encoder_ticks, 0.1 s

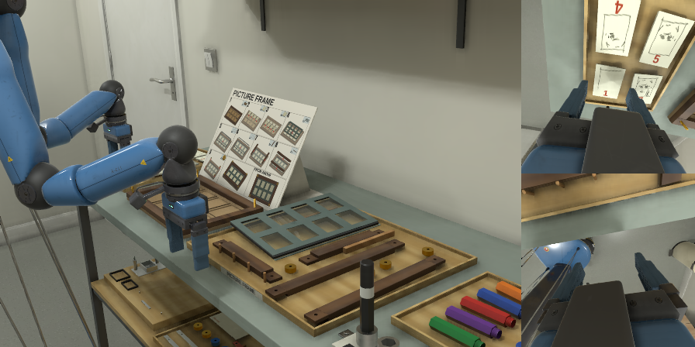R joints 26 10 104 0 -113 -48, 442 -394 941, 0 0 -100, 37 -93 0, 94. L joints 42 -5 115 0 -109 -16, 314 428 908, 0 0 -100, 45 -89 0, 72. Torso joints 761. Base. Camera 365 -1520 1470, 19 93 -31, 97 -22 -5
2348,2156,3226,2051,763,1504,94,2529,1988,3352,2048,803,1869,72,761,0,0,2048

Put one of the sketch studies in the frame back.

2348,2156,3226,2050,763,1506,94,2529,1988,3347,2048,808,1869,66,761,0,0,2048
